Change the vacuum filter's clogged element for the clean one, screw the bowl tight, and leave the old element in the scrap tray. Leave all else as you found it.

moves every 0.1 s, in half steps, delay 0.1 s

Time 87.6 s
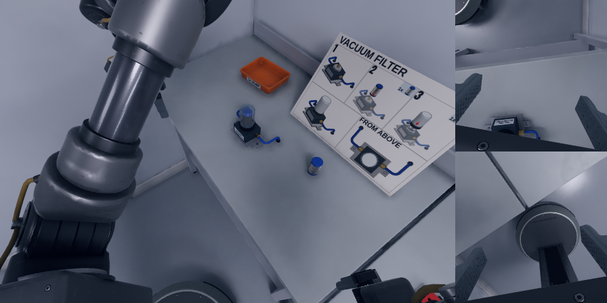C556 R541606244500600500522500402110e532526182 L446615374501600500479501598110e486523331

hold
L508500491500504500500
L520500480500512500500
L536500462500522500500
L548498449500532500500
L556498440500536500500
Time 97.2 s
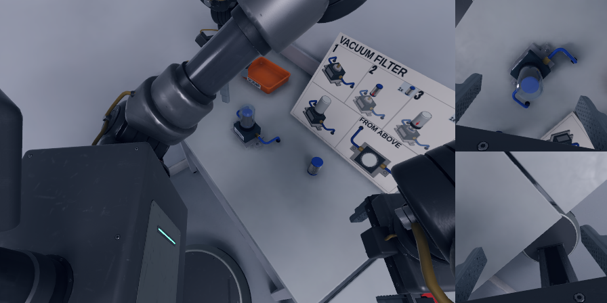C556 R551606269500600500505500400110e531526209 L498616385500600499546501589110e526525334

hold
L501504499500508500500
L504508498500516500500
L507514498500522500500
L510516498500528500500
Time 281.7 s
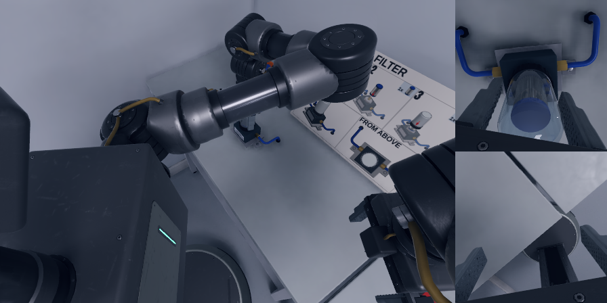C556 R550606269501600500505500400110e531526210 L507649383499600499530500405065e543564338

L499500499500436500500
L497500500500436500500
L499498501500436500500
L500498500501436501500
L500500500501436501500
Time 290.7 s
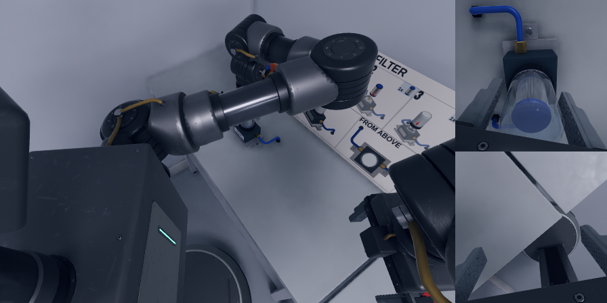C556 R550606269501600500505500400110e531526210 L507649383500600502406500465065e544567337

L499500501500436500500
L500500500500436500500
L500500500500436500500
L500500500500436500500
L500500500500436500500
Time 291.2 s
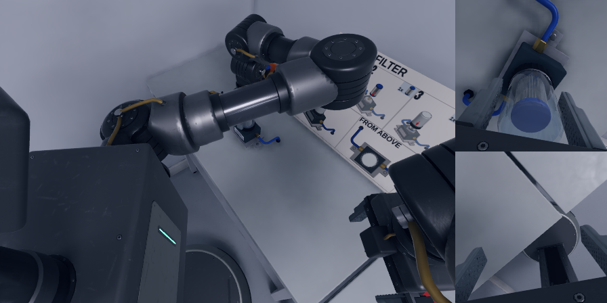C556 R550606269501600500505500400110e531526210 L507649383499600501441500419065e544568337

L500500500500436500500
L500498500500436500500
L500498500500436500500
L500500500500436500500
L500500500500436500500
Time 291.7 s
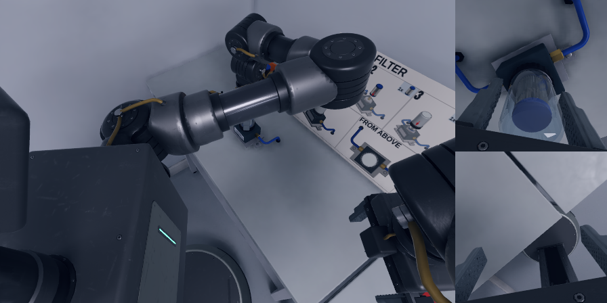C556 R550606269501600500505500400110e531526210 L507649383498600500495500400065e544568338

L500500500500436500500
L501500499500436500500
L500500497500436500500
L499500499500436500500
L499498499500434500500
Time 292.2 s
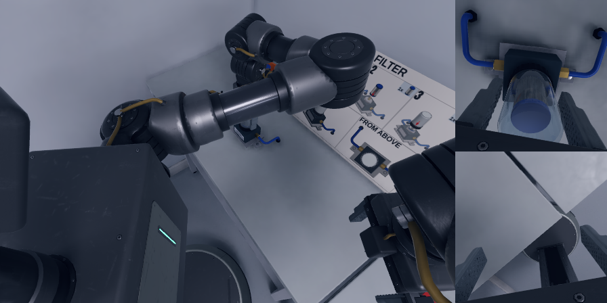C556 R550606269501600500505500400110e531526210 L507649383499600499551500414065e544568338

L500498500500436500500
L500500500501438501500
L500500500501436501500
L501500499500436500500
L500500500500436500500
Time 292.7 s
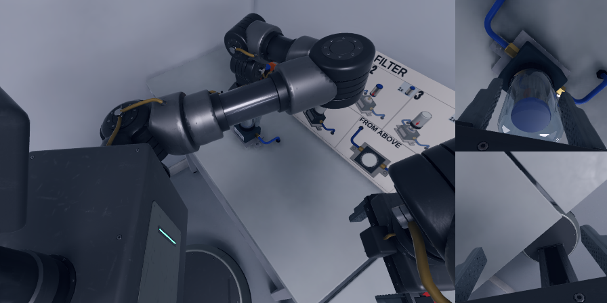C556 R550606269501600500505500400110e531526210 L506649383499600499590500456065e544568338

L500500500500444500500
L500500500500468500500
hold
hold
hold
hold
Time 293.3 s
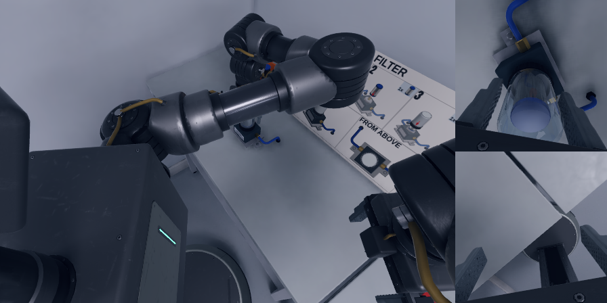C556 R550606269501600500505500400110e531526210 L507649383500600498599500486065e544568339

hold
hold
L500500500500500500493
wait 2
L497498500500500500493
hold
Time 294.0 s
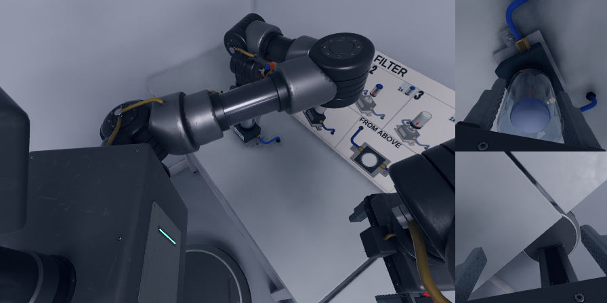C556 R550606269501600500505500400110e531526210 L506649383500600498599500486052e544568339

L500498500500500500493
hold
hold
hold
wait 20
L500498500500512500500
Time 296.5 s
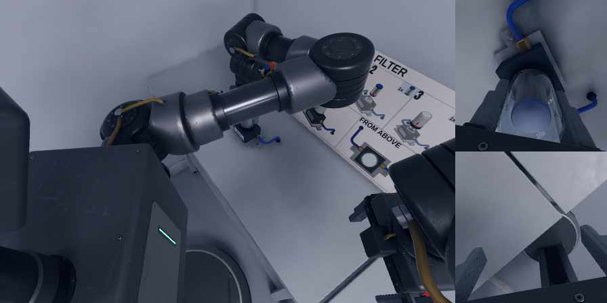C556 R550606269501600500505500400110e531526210 L506649383499600498599500486051e544568339

L500498500500542500500
L500498500500570500500
L500500500500582500500
L500500500500584500500
L499500499500584500500
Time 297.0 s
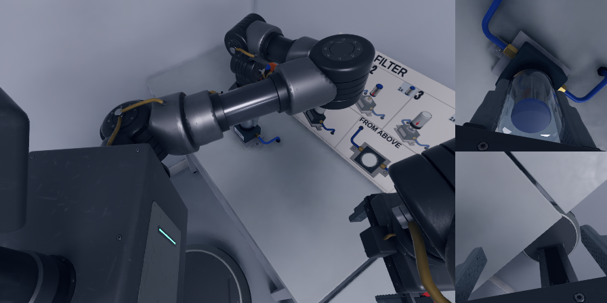C556 R550606269501600500505500400110e531526210 L506649383499600499580500440051e544569338

L499500499500582500500
L499500499500582500500
L499500499500584500500
L500500500500586500500
L501498499499588499500
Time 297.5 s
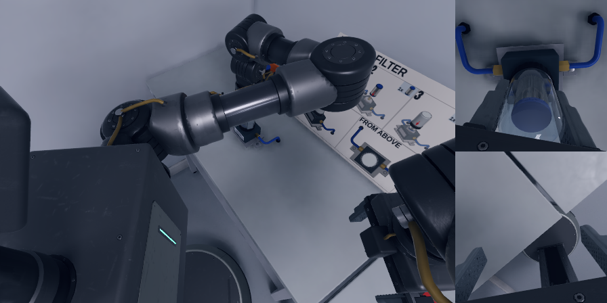C556 R550606269501600500505500400110e531526210 L506650383498600500520500402050e544569337

L501498499499588499500
L500500500500484500500
hold
hold
hold
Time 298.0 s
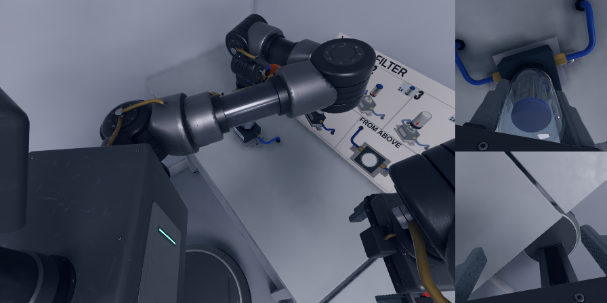C556 R550606269501600500505500400110e531526210 L506649383498600500505500400051e544570337

hold
L500500500500500500514
hold
hold
hold
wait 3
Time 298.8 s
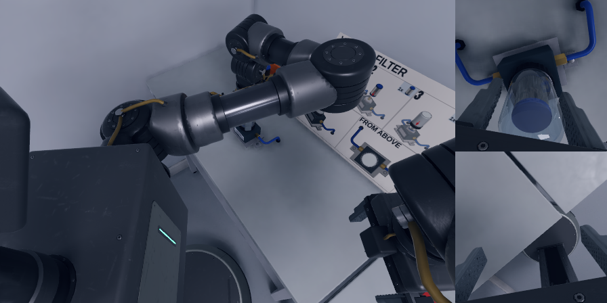C556 R550606269501600500505500400110e531526210 L506650383498600500505500400065e544570337

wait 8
Le497488503
L500500500500500497500
Le496482504
hold
L499498499501500499500e496484502
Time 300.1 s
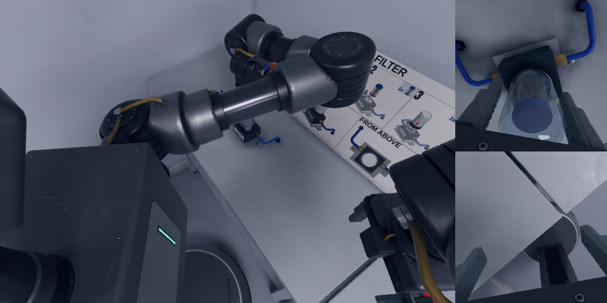C556 R550606269500600500505500400110e531526210 L506650383499600500505500400065e544567338

hold
hold
hold
hold
L500500500500486500500
L500500500500462500500
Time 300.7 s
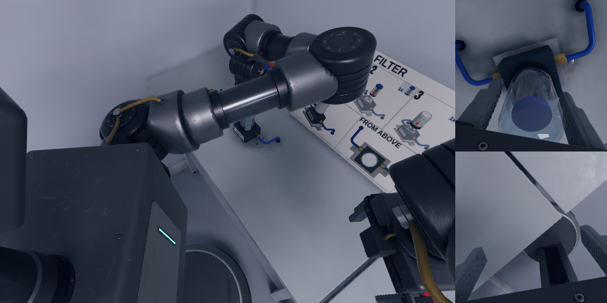C556 R550606269500600500505500400110e531526210 L506649383500600501505501400065e543565338

L503500500500442500500
L503500500500436500500
L500500500500436500500
L499498501500438500500
L500498500500436500500
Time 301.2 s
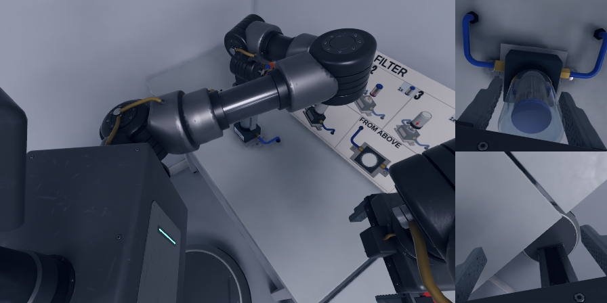C556 R550606269501600500505500400110e531526210 L506650383499600500550501413065e544566338

L500500500500436500500
L499500499500436500500
L499500499500450500500
L501500499500474500500
hold
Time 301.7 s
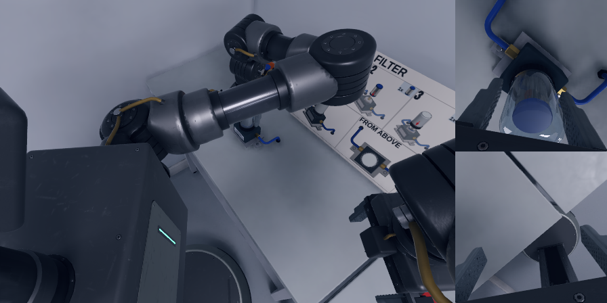C556 R550606269501600500505500400110e531526210 L506649383499600500588501452065e544566338

hold
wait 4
L500498500500500500493
hold
hold
L500500500500500500504
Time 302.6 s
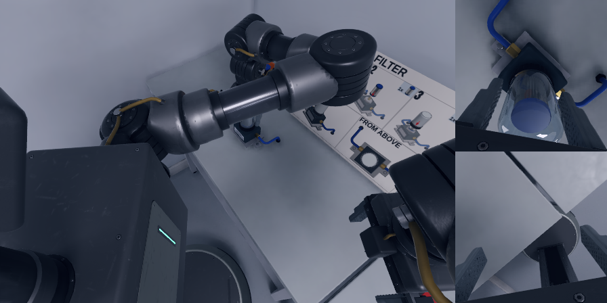C556 R550606269501600500505500400110e531526210 L506649383499600500589501455059e544566338

L500500500500500500493
hold
L499500499
L499500499500500500504
L499500499500500500493
hold
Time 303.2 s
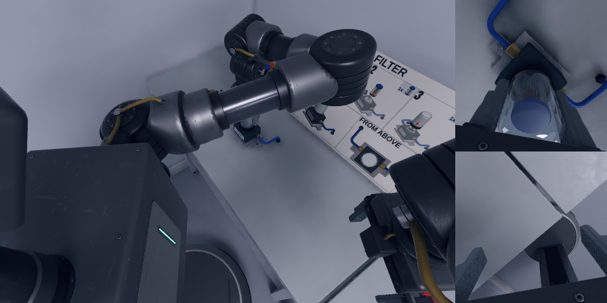C556 R550606269501600500505500400110e531526210 L506649383499600500589501455051e544566338

hold
L499500501500500500504
hold
hold
L500500500
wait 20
L500500500500506500500
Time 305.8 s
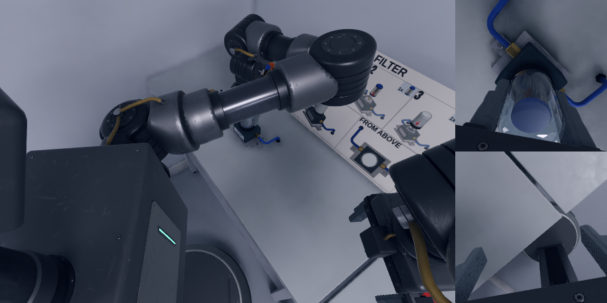C556 R550606269501600500505500400110e531526210 L506649383499600500589500455051e544566338

L500500500500514500500
L500500500500520500500
L500500500500524500500
L500500500500524500500
L500500500500524500500
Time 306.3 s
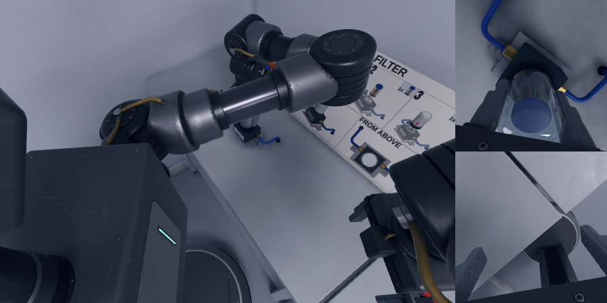C556 R550606269501600500505500400110e531526210 L506649383499600500582500443051e544566338

L500500500500522500500
L500500500500516500500
L500500500500512500500
L500500500500512500500
L500500500500512500500
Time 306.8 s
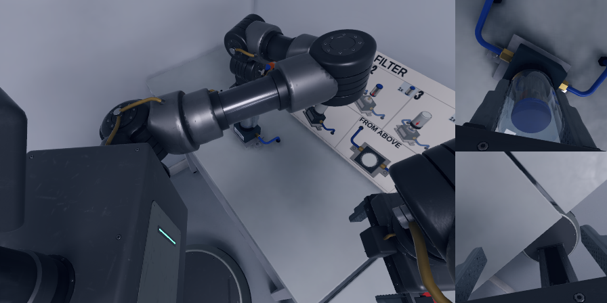C556 R550606269501600500505500400110e531526210 L506649383499600500575500433051e544566338

L500500500500512500500
L500500500500512500500
L500500500500512500500
L500500500500512500500
L500500500500498500500
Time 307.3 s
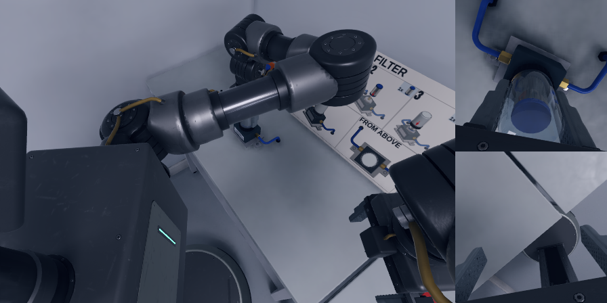C556 R550606269501600500505500400110e531526210 L507650383499600500570501428051e544566338

hold
L500500500500494500504
hold
hold
L500500500500500500515
hold
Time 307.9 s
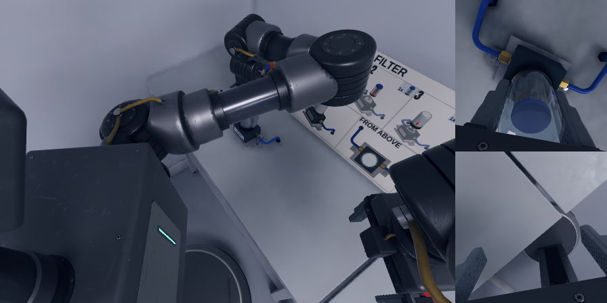C556 R550606269501600500505500400110e531526210 L507650383499600500570500429050e544566338

hold
hold
hold
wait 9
L500500500500488500500
L500500500500466500500
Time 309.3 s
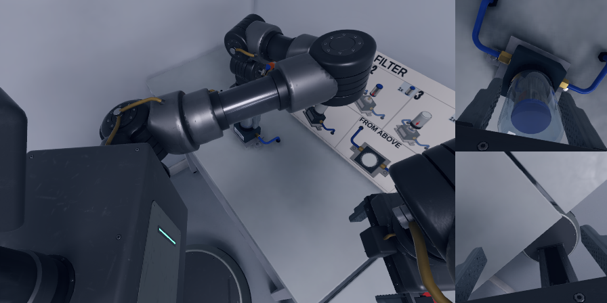C556 R550606269501600500505500400110e531526210 L507650383499600500571500429065e544566338

L499500499500448500500
L499498499500456500500
L500498500500476500500
L500500500
hold
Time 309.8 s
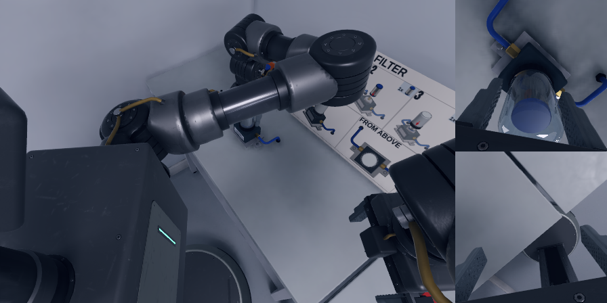C556 R550606269501600500505500400110e531526210 L506649383499600500589500454065e544566338

hold
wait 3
L500500500500500500460
L500500500500500500460
L500498500500500500460
L500498500500500500460
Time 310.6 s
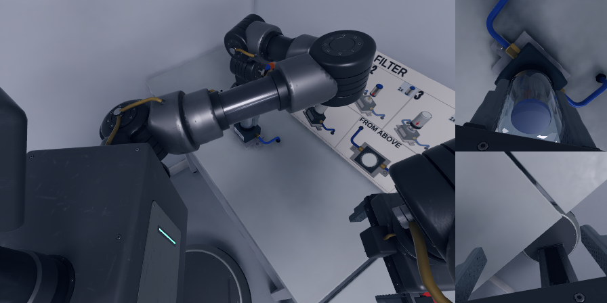C556 R550606269501600500505500400110e531526210 L506650383499600500589500454051e544567338

L500498500500500500490
L500498500500500500490
L500498500500500500490
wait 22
L500498500500506500500
L500498500500514500500
L499498499500522500500
L499498499500528500500
L500500500500496500500
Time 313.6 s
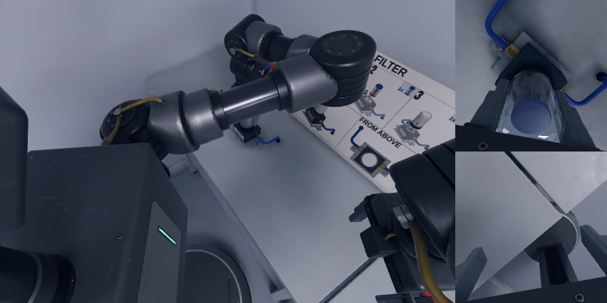C556 R550606269500600500505500400110e531526210 L506650383499600500587500451051e544567338

hold
hold
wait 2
L500500500500498500514
hold
hold
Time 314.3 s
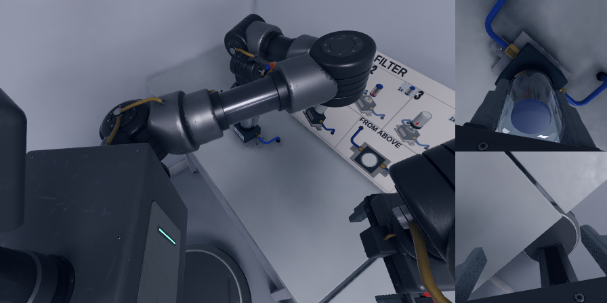C556 R550606269501600500505500400110e531526210 L506650383499600500588501452051e544567338

hold
hold
hold
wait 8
L499498499500500500492e499490499
L500498497500500500460
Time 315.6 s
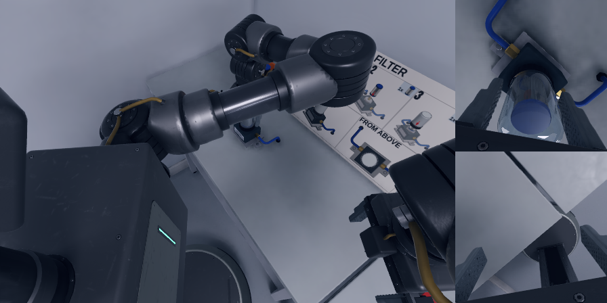C556 R550606269501600500505500400110e531526210 L506650383499600500588501452065e544567338

L500498497500500500460e499486499
L500500500500500500460
L500500500500500500490
L500500500500500500490
L500500500500500500490
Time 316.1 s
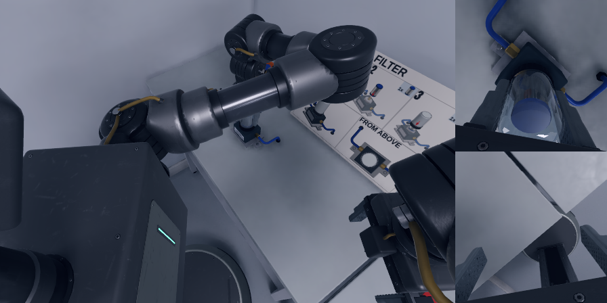C556 R550606269501600500505500400110e531526210 L506650383499600500588500452051e543565338

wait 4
L499500499500502500500e499492499
hold
L499500499500504500500e496480502
hold
L499500499500504500500e493478502
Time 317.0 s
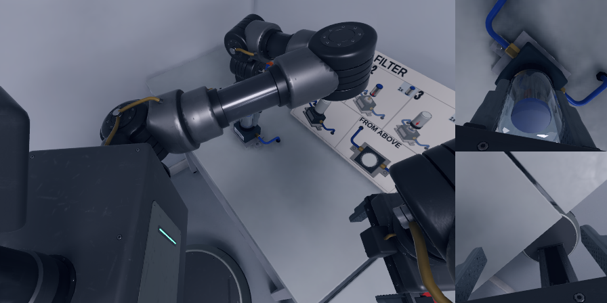C556 R551606269501600500505500400110e531526210 L506650383499600500588500452051e543562338

L499500499500506500500
Le495480503
Le495480503
L499500499500504500500
L499500499500506500500
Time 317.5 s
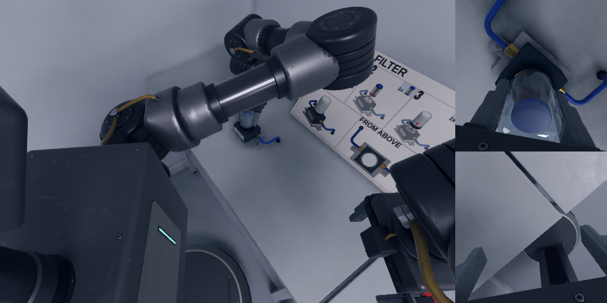C556 R550606269501600500505500400110e531526210 L506650383499600500587500451051e541557339

hold
L500500497
L500500497500504500500
L500500497500506500500
L500500497500506500500
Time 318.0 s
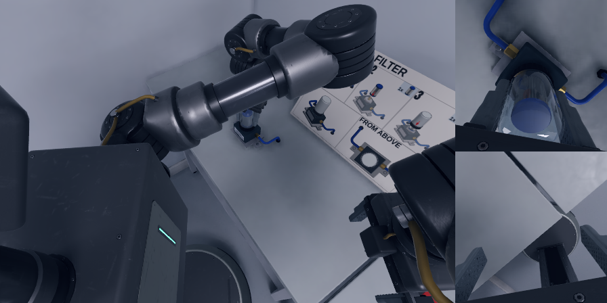C556 R550606270501600500505500400110e531526210 L506650383499600500586500449051e541557339

L500500497500506500500
hold
L499500499500506500500
hold
hold
L499500499500508500500
hold
hold
L499500499500500500500
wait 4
L499500499500500500529
hold
hold
hold
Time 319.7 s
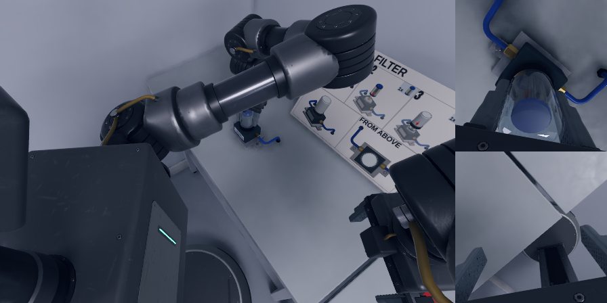C556 R550606269500600500505500400110e531526210 L506650383499600500585500448056e541557339

hold
hold
L500492500
L500478500e487460497
L501460499500500500530e480436493
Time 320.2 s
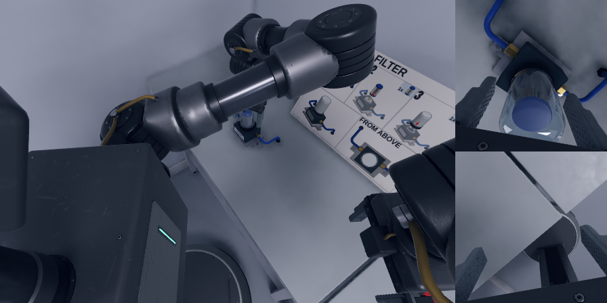C556 R550606269500600500505500400110e531526210 L506649383499600500585501448080e541557339

L500442500
L500432500
L500430500
L497430500
L492430501
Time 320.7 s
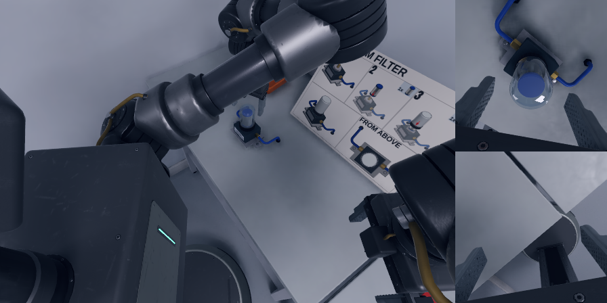C556 R550606269500600500505500400110e531526210 L506633383499600500585500448089e536541335

L480434501
L467440501e467448492
L457444500
L452448500
L455452500
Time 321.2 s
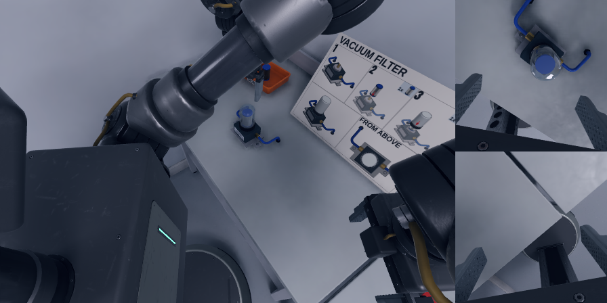C556 R550606269500600500505500400110e531526210 L499617383500600500585500448110e528527331

L463464499
L476478500
hold
L499498499
hold
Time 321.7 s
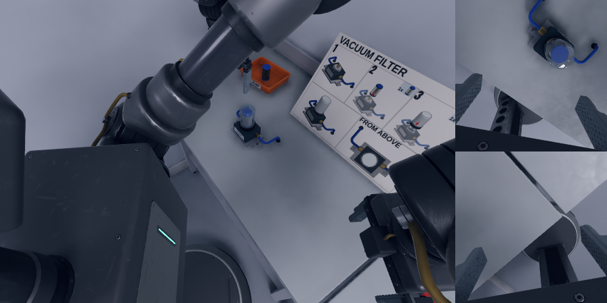C556 R550606269501600500505500400110e531526210 L492610383499600500585500448110e523521331

hold
hold
hold
hold
hold
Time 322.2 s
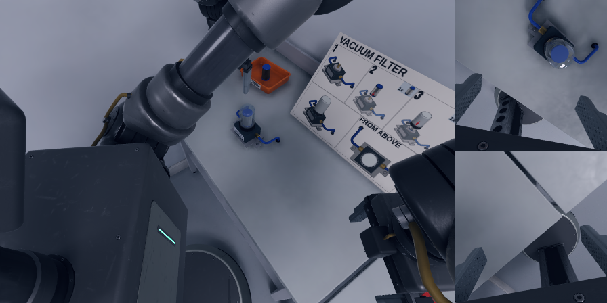C556 R550606269501600500505500400110e531526210 L492610383499600500585500448110e523521331

hold
hold
hold
hold
hold
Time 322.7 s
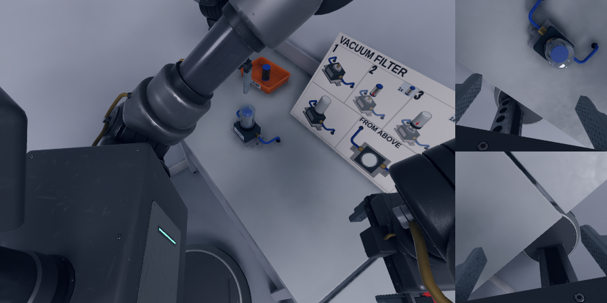C556 R550606269501600500505500400110e531526210 L492610383499600500585501448110e523521331

done
